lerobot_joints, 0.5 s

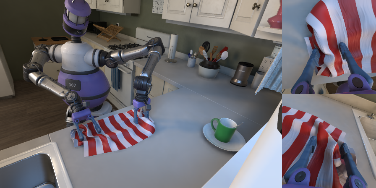R joints 85 -22 -105 51 38 -27 -114, 583 311 935, 61 66 -44, 74 -68 0, 69. L joints -17 115 -1 102 107 -65 58, 417 531 933, 6 6 -100, 71 -71 0, 58. Torso joints 189. Camera 1100 587 1471, -87 -9 -49, -14 99 7
{"right_j1.pos": 85.2, "right_j2.pos": -21.9, "right_j3.pos": -104.9, "right_j4.pos": 51.1, "right_j5.pos": 37.6, "right_j6.pos": -27.5, "right_j7.pos": -114.0, "right_grip.pos": 69, "left_j1.pos": -16.5, "left_j2.pos": 115.4, "left_j3.pos": -1.4, "left_j4.pos": 102.0, "left_j5.pos": 107.1, "left_j6.pos": -64.7, "left_j7.pos": 57.8, "left_grip.pos": 58, "t1.pos": 189.3}

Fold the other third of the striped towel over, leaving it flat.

{"right_j1.pos": 86.4, "right_j2.pos": -21.9, "right_j3.pos": -104.6, "right_j4.pos": 51.5, "right_j5.pos": 39.4, "right_j6.pos": -27.9, "right_j7.pos": -114.8, "right_grip.pos": 59, "left_j1.pos": -14.7, "left_j2.pos": 115.7, "left_j3.pos": -1.6, "left_j4.pos": 101.9, "left_j5.pos": 107.8, "left_j6.pos": -66.1, "left_j7.pos": 57.4, "left_grip.pos": 48, "t1.pos": 189.0}
